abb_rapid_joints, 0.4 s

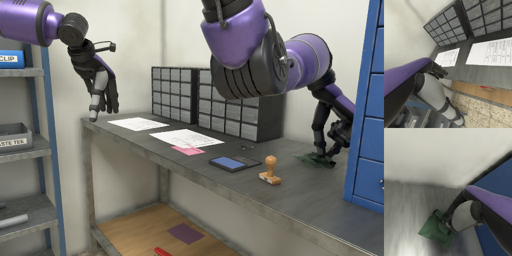R joints 19 21 23 74 -11 -84 56, 661 -852 912, -2 18 -98, 11 -98 -18, 0, tips 27 72 216, 29 97 218, 12 79 110, -17 75 98, -39 74 89. L joints 62 14 -91 88 25 -75 85, 764 -24 1009, 0 0 -100, -100 0 0, 168, tips 26 19 216, 37 -182 218, 7 -183 219, -22 -184 213, -49 -181 180. Torso joints 793. Camera -349 -502 1207, 97 11 -22, 11 -99 1
T_ROB_R: MoveAbsJ [18.7,20.9,22.8,73.5,-10.7,-83.7,56.4], vmax, fine, tool0;
T_ROB_R: g_MoveTo 0.0;
T_ROB_R: Set_thumb [26.8,71.9,215.6];
T_ROB_R: Set_index [28.5,96.5,217.7];
T_ROB_R: Set_middle [11.7,79.2,109.9];
T_ROB_R: Set_ring [-17.3,74.9,97.8];
T_ROB_R: Set_little [-38.5,73.7,89.1];
T_ROB_L: MoveAbsJ [62.4,13.6,-91.5,87.7,25.3,-74.9,84.7], vmax, fine, tool0;
T_ROB_L: g_MoveTo 168.0;
T_ROB_L: Set_thumb [26.4,18.6,216.2];
T_ROB_L: Set_index [36.8,-182.5,218.3];
T_ROB_L: Set_middle [7.0,-183.1,219.2];
T_ROB_L: Set_ring [-21.9,-183.9,212.8];
T_ROB_L: Set_little [-49.0,-180.8,180.0];
Set_torso [793.0];

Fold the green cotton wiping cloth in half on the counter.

T_ROB_R: MoveAbsJ [18.7,20.8,22.8,72.8,-10.8,-82.9,56.7], vmax, fine, tool0;
T_ROB_R: g_MoveTo 0.2;
T_ROB_R: Set_thumb [28.0,86.6,210.4];
T_ROB_R: Set_index [31.0,80.9,212.0];
T_ROB_R: Set_middle [11.6,79.3,110.0];
T_ROB_R: Set_ring [-17.5,74.5,97.7];
T_ROB_R: Set_little [-37.5,72.9,89.4];
